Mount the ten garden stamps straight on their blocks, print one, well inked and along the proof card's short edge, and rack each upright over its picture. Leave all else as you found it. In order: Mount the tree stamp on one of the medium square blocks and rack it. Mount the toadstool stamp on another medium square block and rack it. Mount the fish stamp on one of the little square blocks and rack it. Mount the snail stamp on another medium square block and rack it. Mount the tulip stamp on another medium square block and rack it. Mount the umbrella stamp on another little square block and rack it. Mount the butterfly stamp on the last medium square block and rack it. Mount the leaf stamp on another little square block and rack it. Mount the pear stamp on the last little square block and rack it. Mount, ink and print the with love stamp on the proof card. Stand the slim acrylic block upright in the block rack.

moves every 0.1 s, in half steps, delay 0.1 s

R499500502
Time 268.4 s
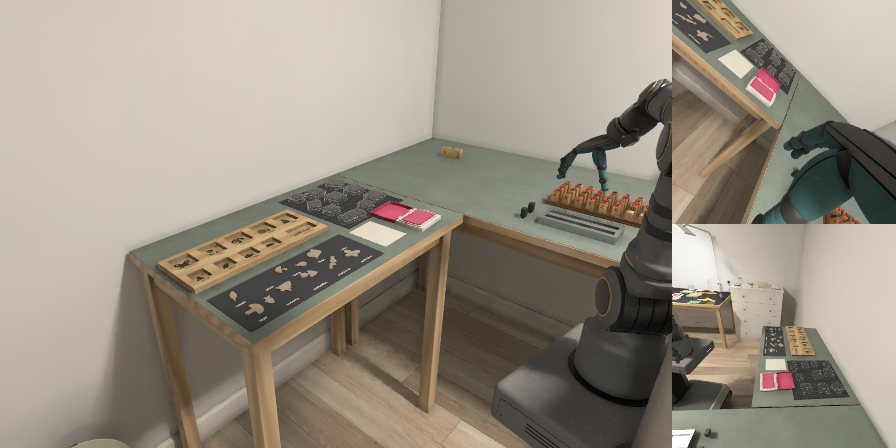C526 R636596489501600500442501581081t513490603i518589604m503590605e621548400

R499496502
R499488502e500488500
R499474502e500474500
R499460502e500458500
R499448502e500450500
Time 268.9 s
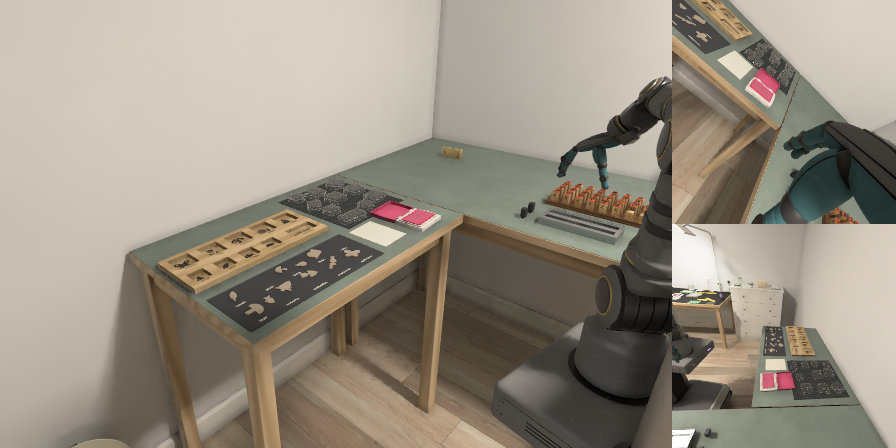C526 R635595489502600500442501581081t513490603i518589604m503590605e621547400

R500434500e500446500
R502436501e500444500
R502436501e500444500
R499444502e500444500
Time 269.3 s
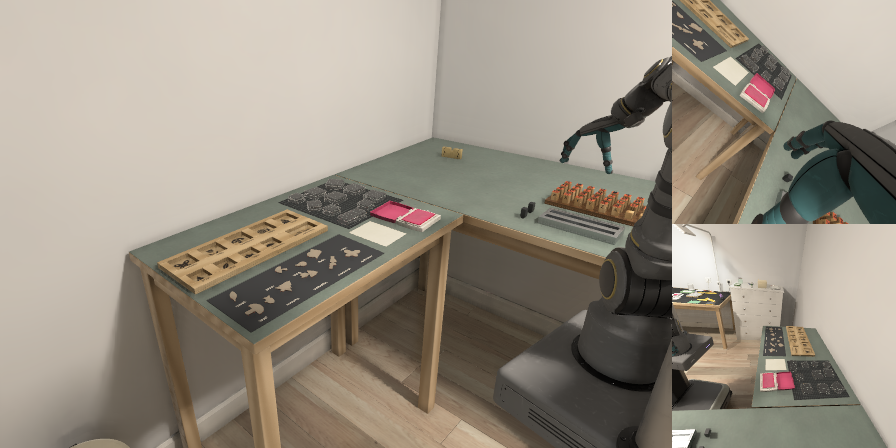C526 R635585489502600500442501581081t513490603i518589604m503590605e621539400

R499444502e500444500
R499444502e500444500
R499444502e500444500
R499442502e500444500
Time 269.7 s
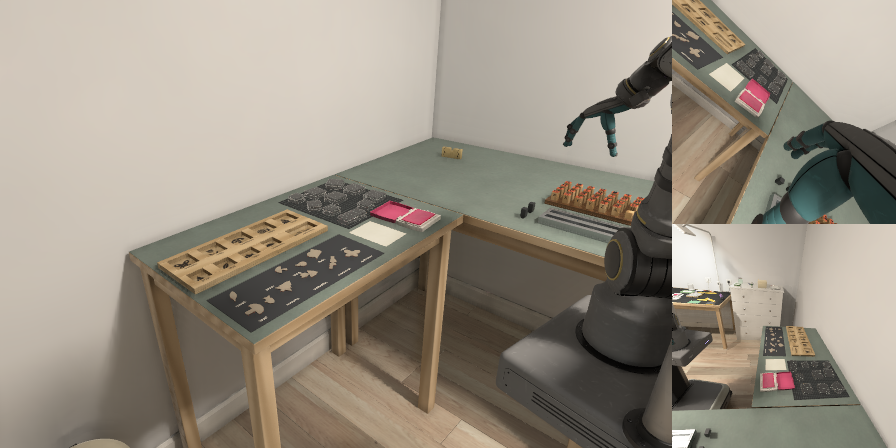C526 R636576489502600500442501581081t513490603i518589604m503590605e621530400

R499444502e500444500
R499444502e500444500
R499446502e500444500
R499446502e500444500
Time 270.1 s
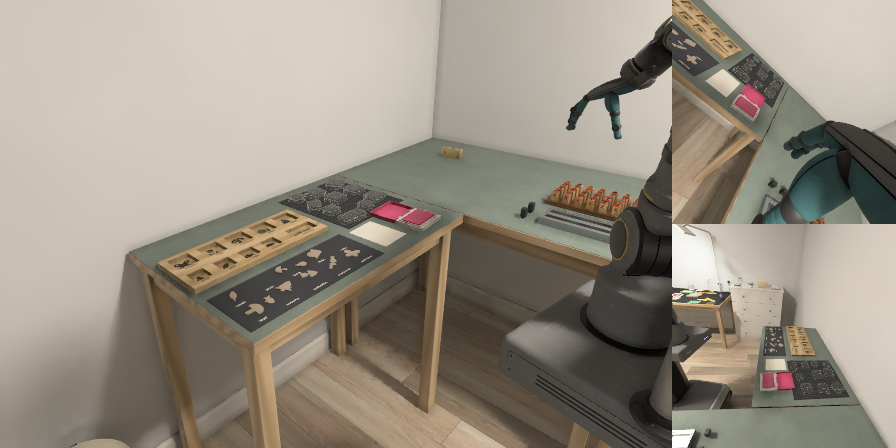C526 R635567489502600500442501581081t513490603i518589604m503590605e621521400

R499446502e500444500
R501446503e500444500
R501446503e500444500
R501452503e500444500
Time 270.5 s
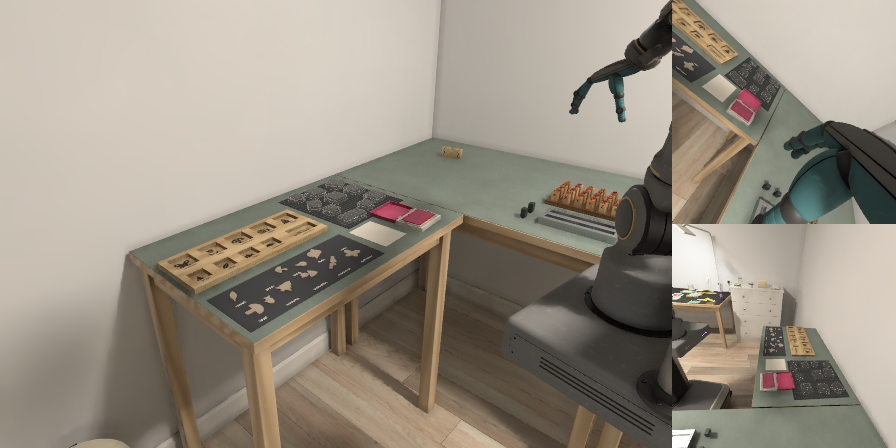C526 R635558489502600500442501581081t513490603i518589604m503590605e621512400

R499462502e500450500
hold
hold
hold
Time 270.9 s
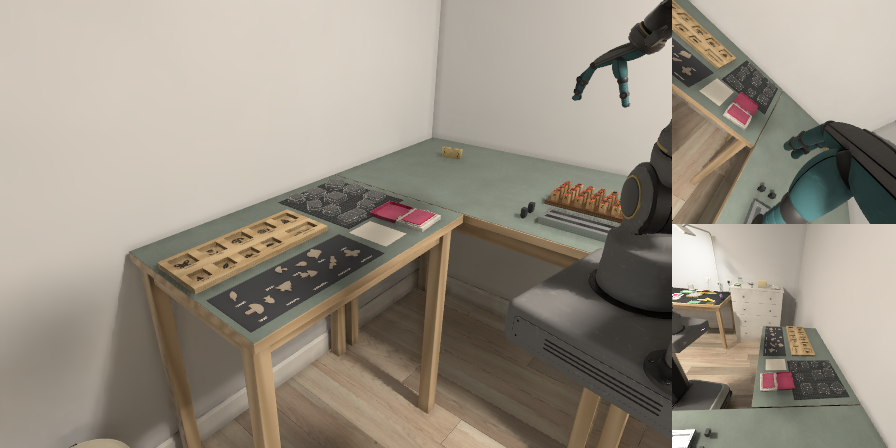C526 R636552489501600500442501581081t513490603i518589604m503590605e621503400

hold
hold
B504500501
B512499504
B523498507
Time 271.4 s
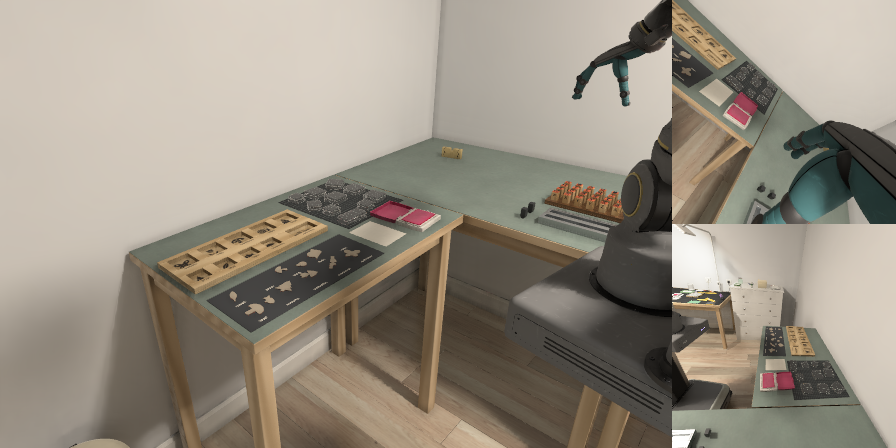C526 R635551489501600500442500581081t513490603i518589604m503590605e620503400

B534497509
B544497512
B552497515
B559496517
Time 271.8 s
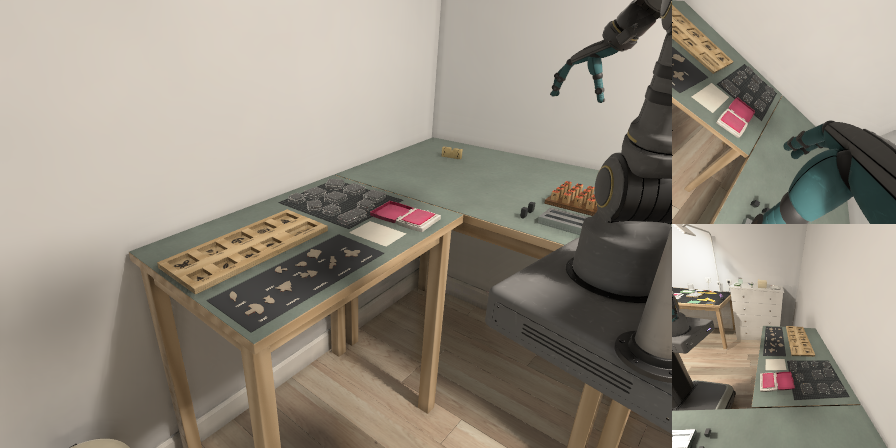C526 R626551500501600500440500580081t513490603i518589604m503590605e614503411

B564496518
B568496519
B570496520
B571495520
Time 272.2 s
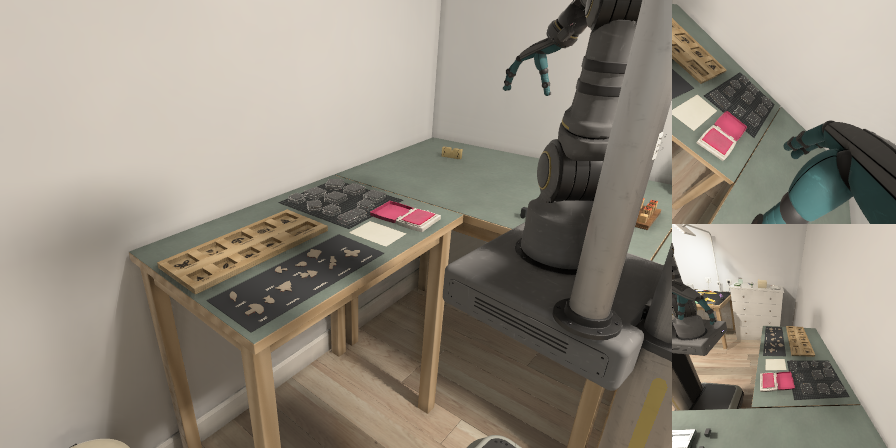C526 R606551522501600500436501577081t513490603i518589604m503590605e599503432

B569495520
B566496519
B561496518
B555496516
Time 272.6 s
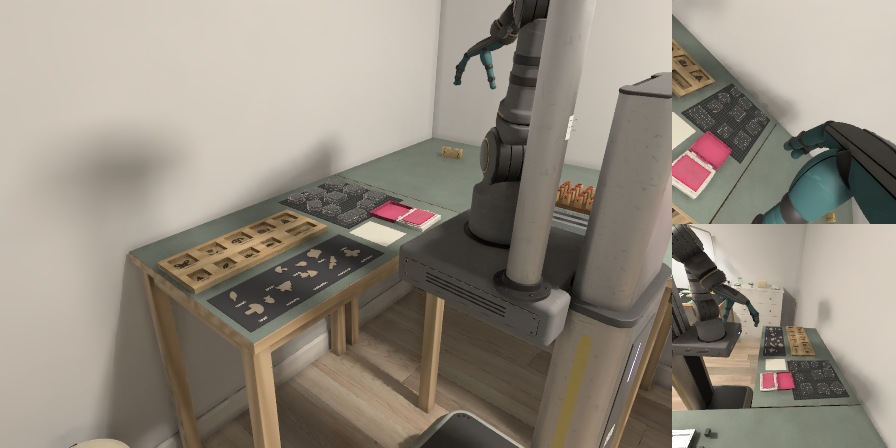C526 R583551545501600500431501573081t513490603i518589604m503590605e581503455

B547496513
B539497510
B529498508
B518499505
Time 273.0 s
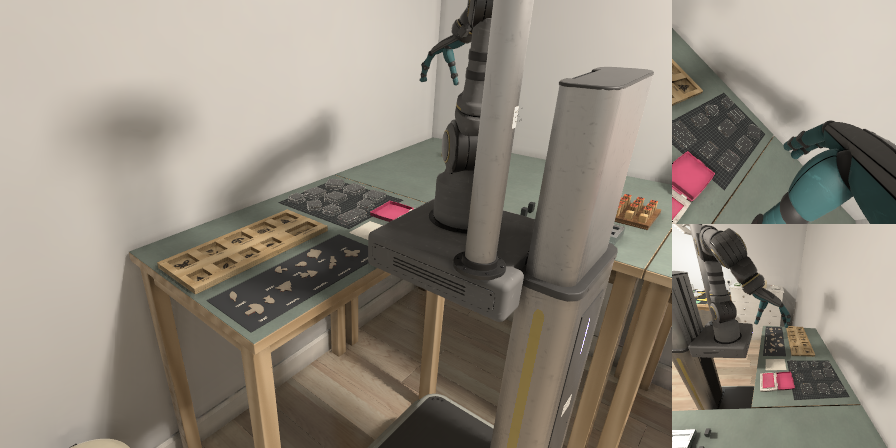C526 R566551561502600500429501570081t513490603i518589604m503590605e568503470

hold
hold
R500500500 B500500500
R489512512500504500500t500506501i500494501m500494500
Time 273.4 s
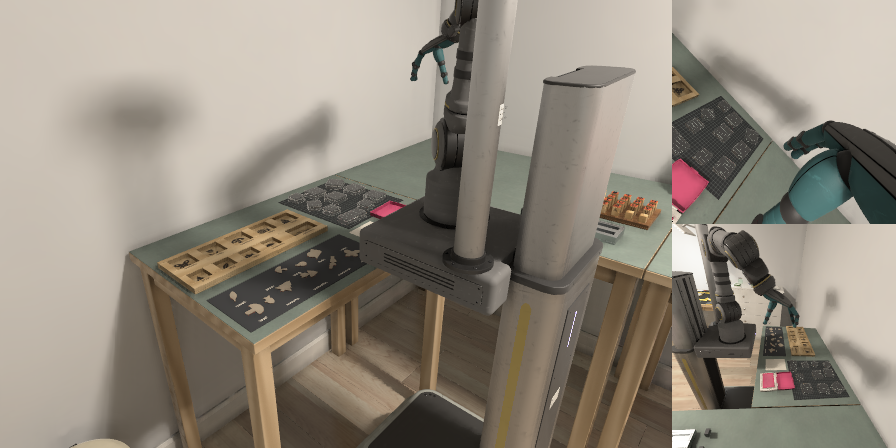C526 R563551564501600501428501569081t513490603i518589604m503590605e565503474

R473530526502512501500t500511501i500489501m500488500
R450558547503522499500t500506502i500496501m500496500
R430582566504534500500t500514502i500492501m500495500
R411606582503540499500t500503500i500497500m500497500
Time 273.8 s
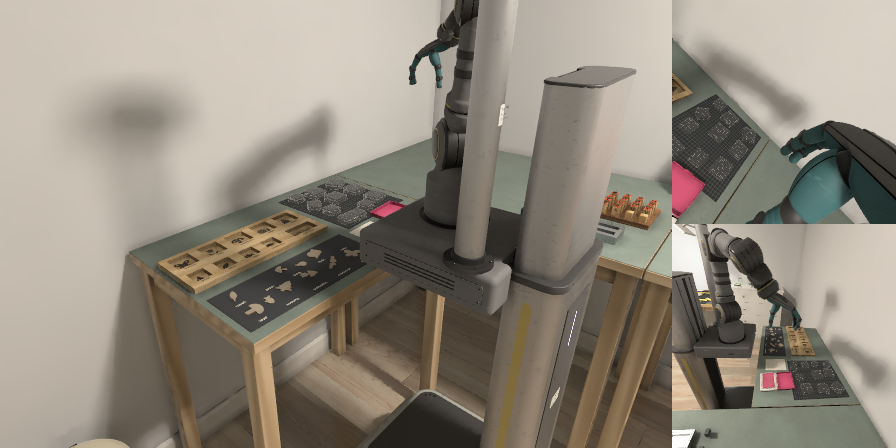C526 R559555567501600501432500573070t513498605i518580606m503581605e564503475

R402618589504546500500t500501499i500497500
R399626592503546499500t500497498i500500499m500497500
R398626589504548500500t500500499i500499500m500498500
R395628590503548499500t500513500i500491500m500494499
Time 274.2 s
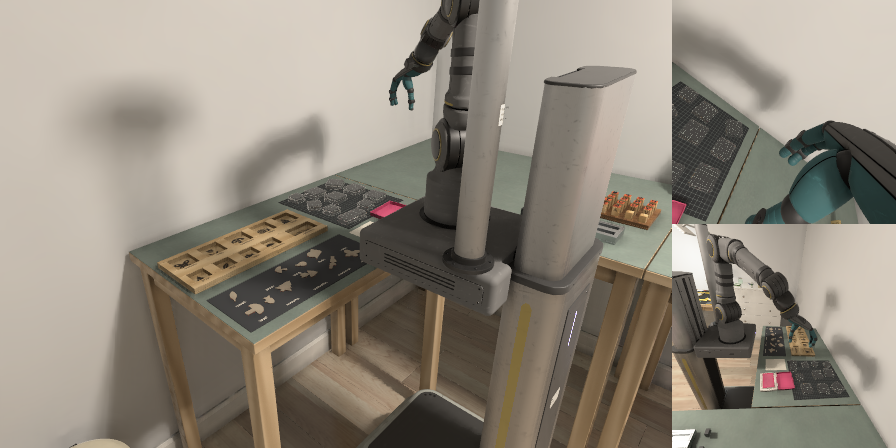C526 R545573580502600501451500587065t513501605i518578606m503578605e562503485

R392626590504548500500t500501500i500500499m500499500
R390628591503548502500t500498500i500502500m500501500
R391630592504546500500
R392630595504546500500i500502500
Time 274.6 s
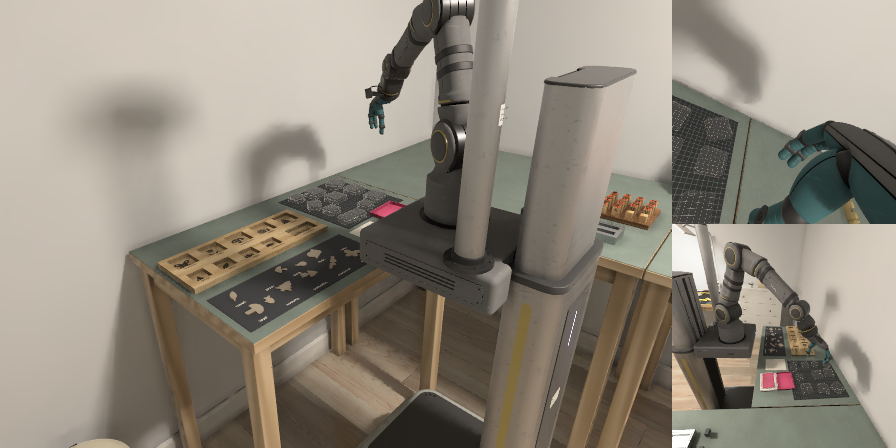C526 R528593595503600501476500597058t513505605i518575605m503576605e554509504

R394628596504548498500
R397626595504548498500
R401624591504546498500
R410624580504540500500
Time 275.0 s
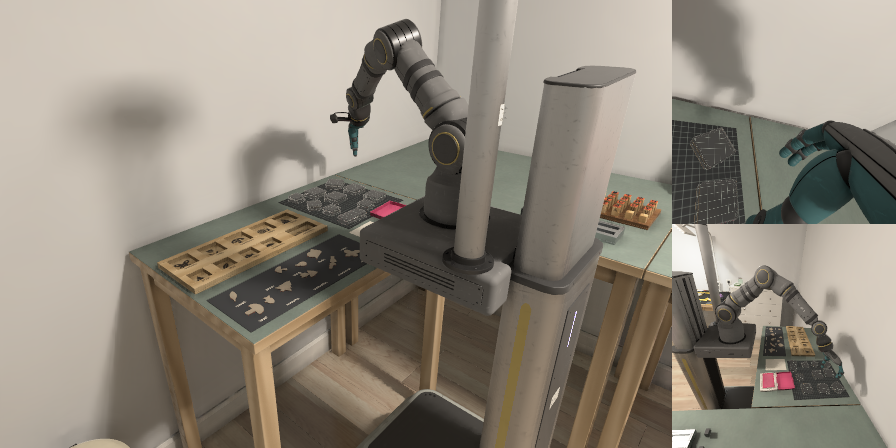C526 R510616612503600499505500600063t513502605i518577605m503577605e527535522

R422622563504534500500
R444604541503522502500
R464578523502514501500
R482546511
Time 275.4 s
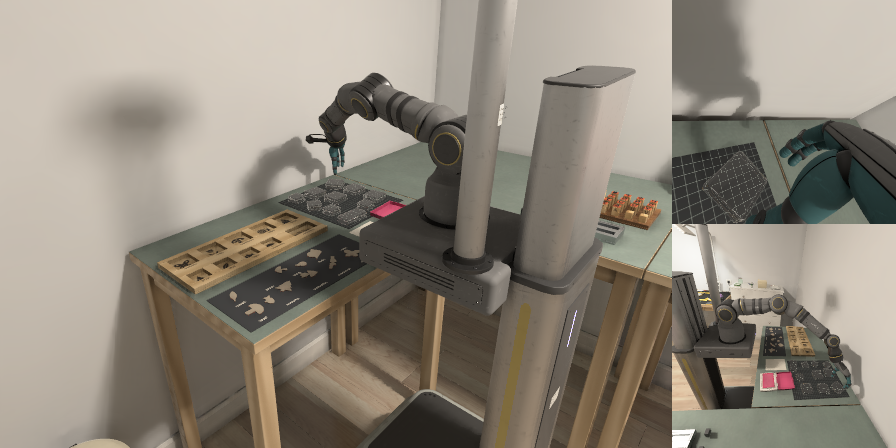C526 R498633622504600500522499598063t513502605i518577605m503577605e521557528

hold
hold
R500502500
hold
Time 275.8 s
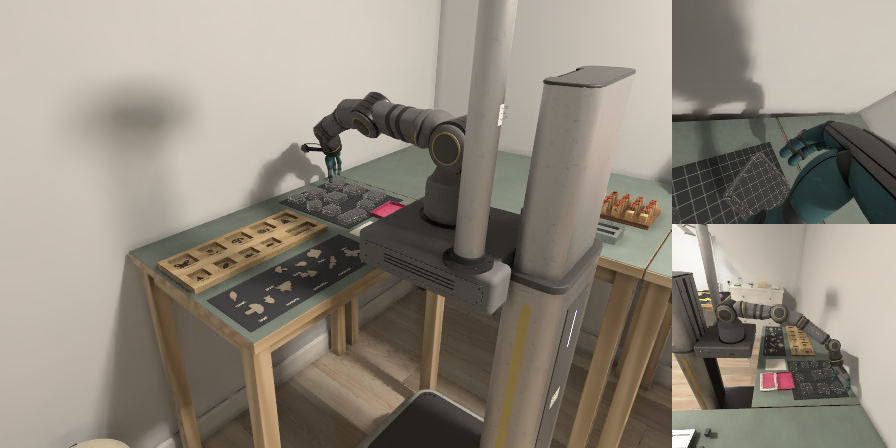C526 R496639623503600500525499597063t513502605i518577605m503577605e522565530

hold
R502508501
R502520501500502500500
R503526502
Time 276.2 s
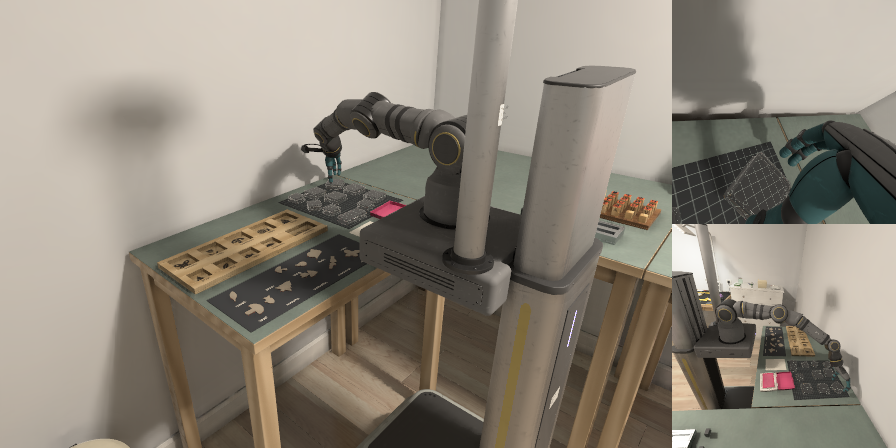C526 R496639623503600500525499597063t513502605i518577605m503577605e522565530

R503526502
R503520502
R503514499
hold
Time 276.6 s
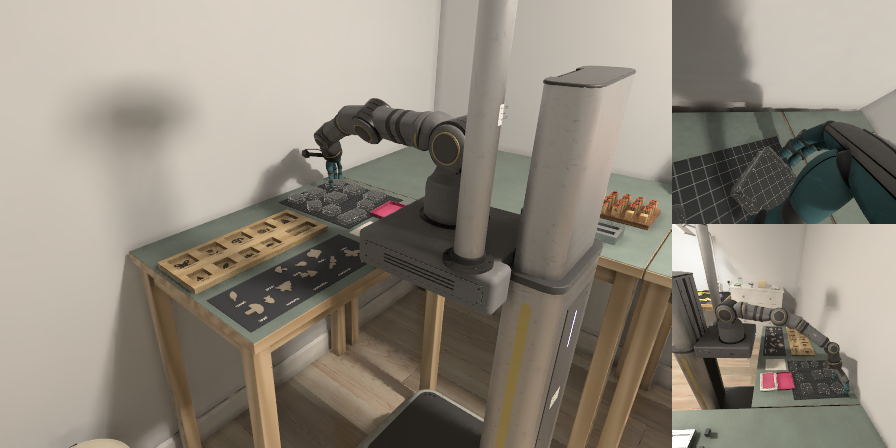C526 R497643624503600500526499597063t513502605i518577605m503577605e523569531

hold
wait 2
R501498503t500504500i500495500m500495500
hold
R501498503t500504500i500495500m500495500
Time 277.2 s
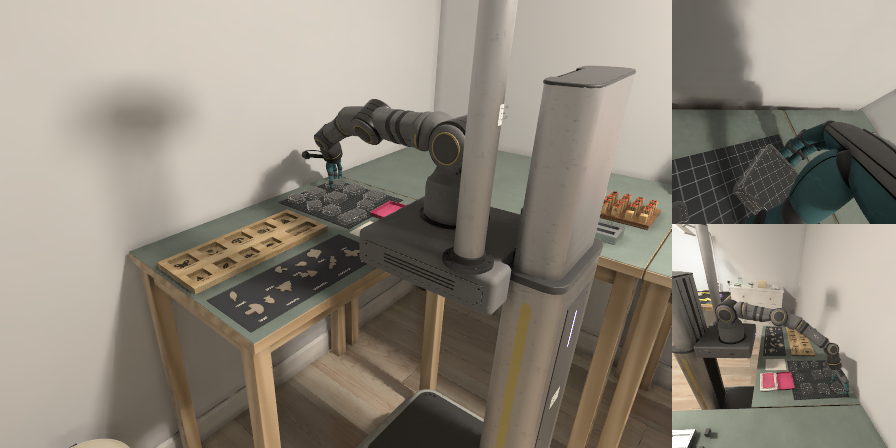C526 R497644624503600500526499597062t513502605i518576605m503577605e523569531

Rt500504500i500495500m500495500
Rt500504500i500495500m500495500
Rt500499500i500499500m500498500
Rt500504500i500498500
Rt500509500i500496500
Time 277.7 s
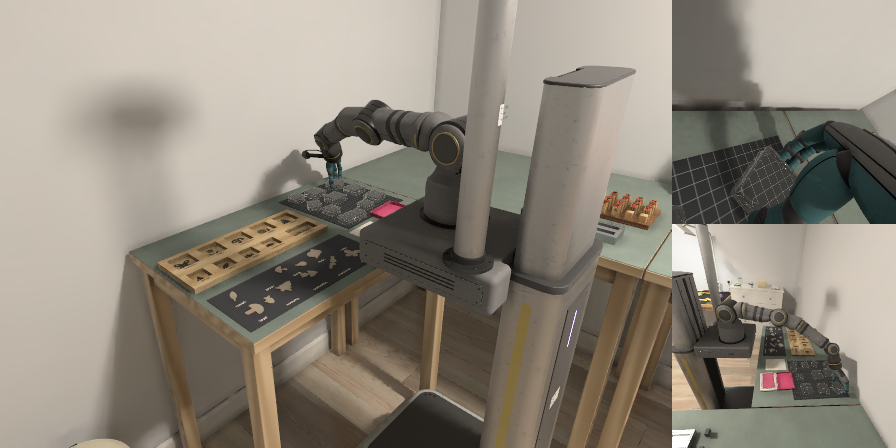C526 R497644624503600500526499597053t513506605i518571605m503571605e523570531

Rt500513500i500494500m500498500
R500496500
R500480500t501512499i500492499m500495499
R499462495t501511499
R493440464
R488432424
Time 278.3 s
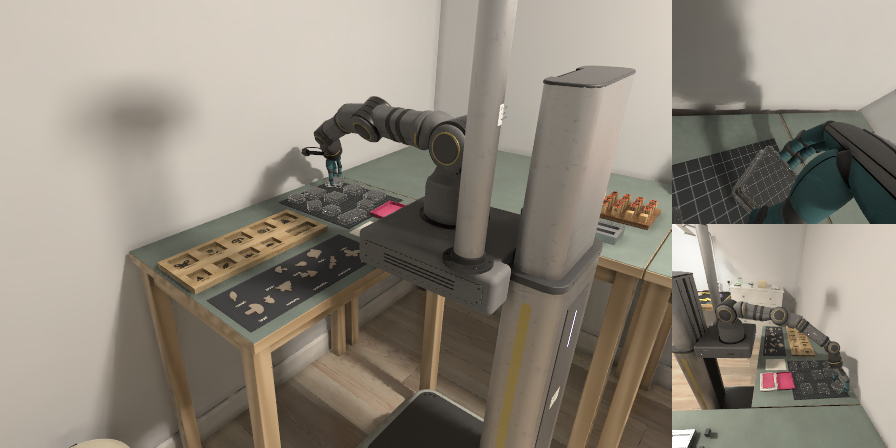C526 R496641623503600500526499597052t513506605i518570605m503571605e523568530

R479444377500502500500
R474468342
R470486323
R470496316
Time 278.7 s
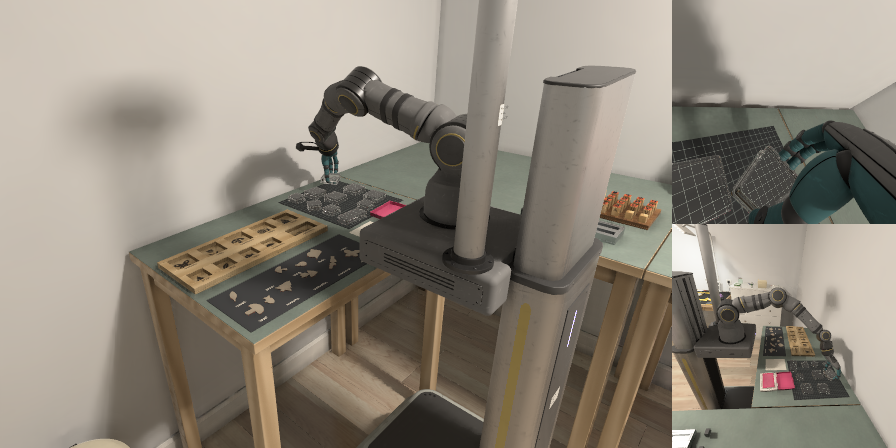C526 R493633605503600501526498597052t513506604i518570605m503571605e514549517

R470498316
R469498318498502499500
R470498321
R470500321
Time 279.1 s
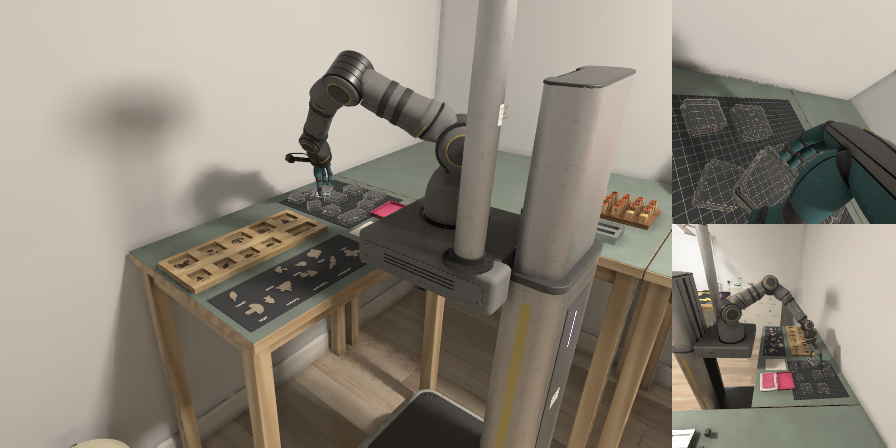C526 R487632576503600501526498596052t513506604i518570605m503571605e507538494

R471502322499504497500
R471502322
R470502321
R467500321
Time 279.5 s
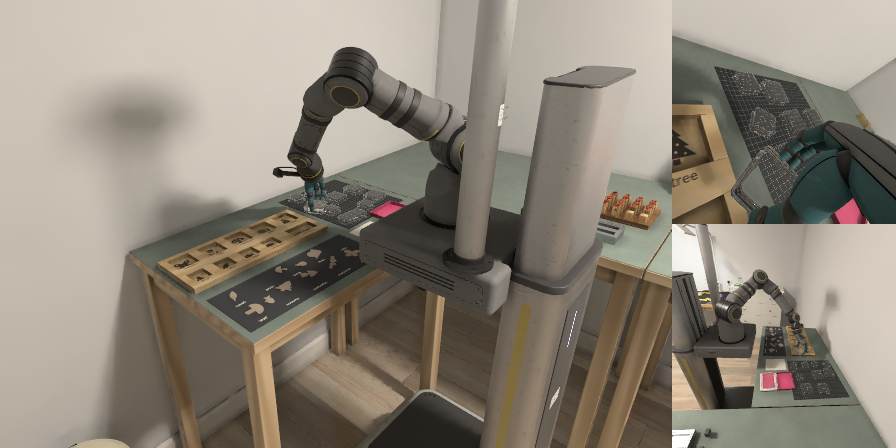C526 R482632547503600501528498596052t513506604i518570605m503571605e507535472

R463500319
R463500319500502500500
R463502319
R462502321
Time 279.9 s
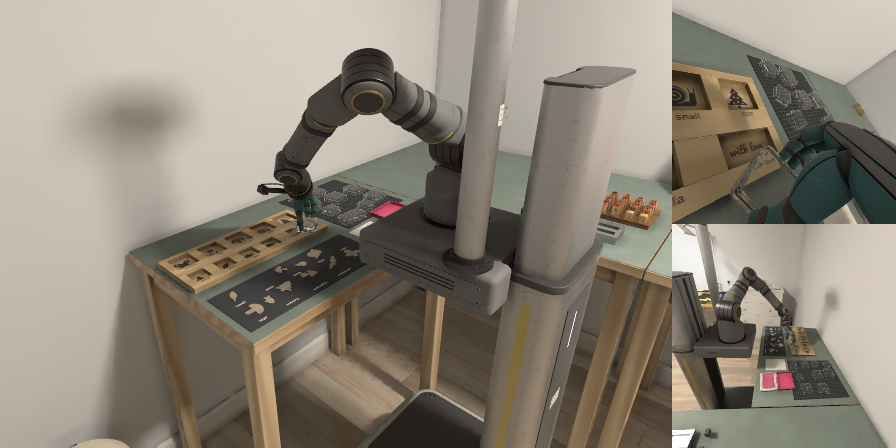C526 R476633518503600501528498596052t513506604i518570605m503571605e513533453

R464502322498502499500
R468500324
R472500332
R475500347
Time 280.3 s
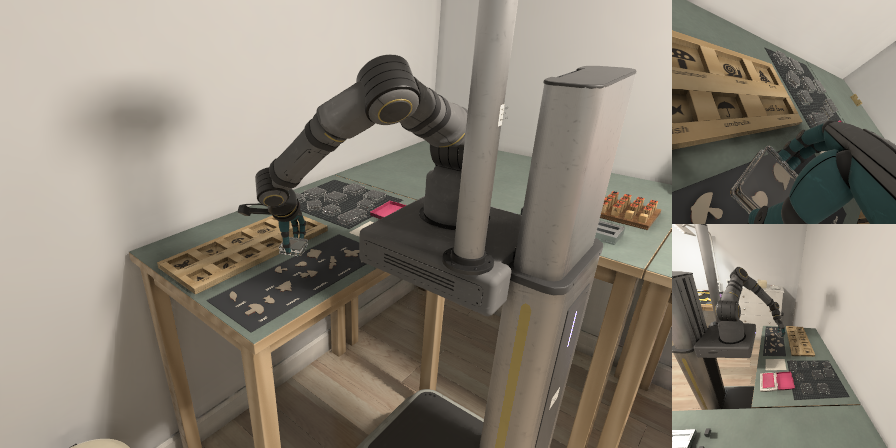C526 R471633490503600501529498596052t513506604i518570605m503571605e520535441

R481500381
R487502419
R493500457
hold
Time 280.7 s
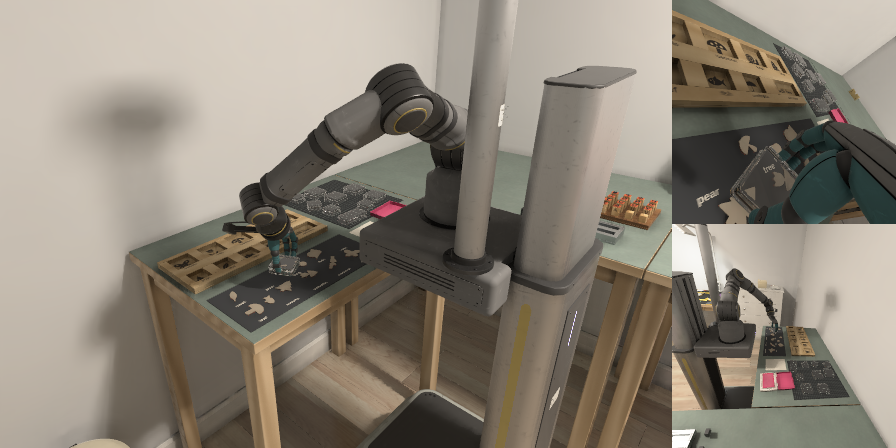C526 R467633471504600501529498596052t513506604i518570605m503571605e524538435

hold
R500500500
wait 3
R501498503
R500498504
hold
R500498504
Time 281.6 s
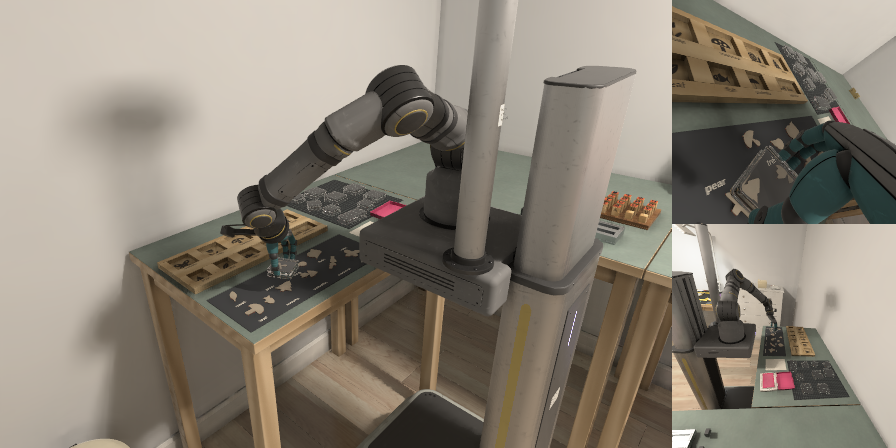C526 R467633469504600500529499596052t513506604i518570605m503571605e524538434

hold
hold
R503516502500502500500
R503534502
R503548502
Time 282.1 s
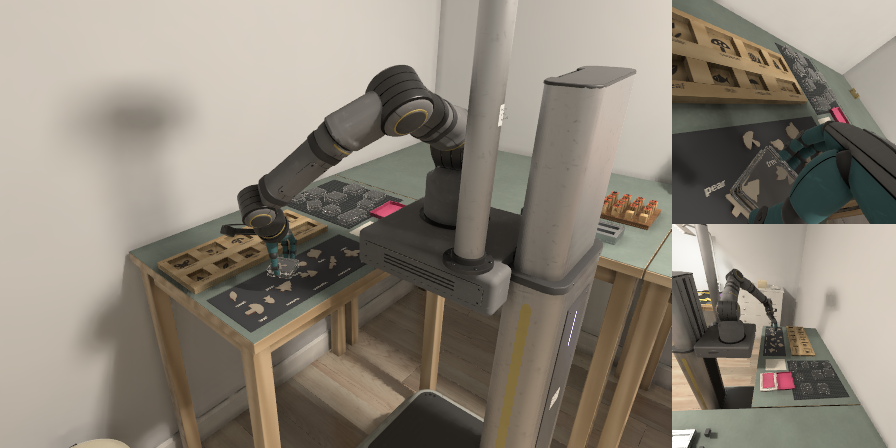C526 R467634469504600500529499596052t513506604i518570605m503571605e524538435

R502550501
R501542503
R501530503
R499518502
